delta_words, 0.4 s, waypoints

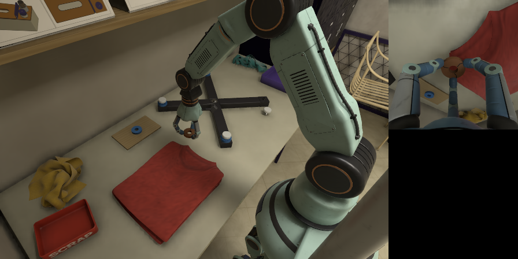R 3 642 643, 1 100 0, -43 0 -90, 42, tips 0 -29 146, 25 16 146, -25 14 145. Base. Camera 761, 2 70 71, 100 -4 0

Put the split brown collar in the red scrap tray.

R left 113 near 98 tipaway 0 close 15t500511496i486492494m514492494 B500500500
